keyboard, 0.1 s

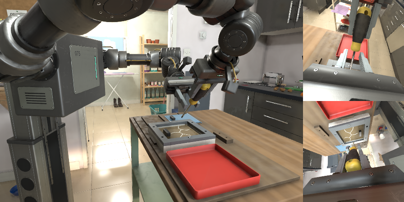R 143 100 525, -20 73 65, -95 0 -30, 33. L 130 145 569, 26 54 -80, -95 1 -30, 35. Base. Camera 1216, 0 23 97, 100 0 0

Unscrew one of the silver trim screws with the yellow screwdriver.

R> x32 L> z33
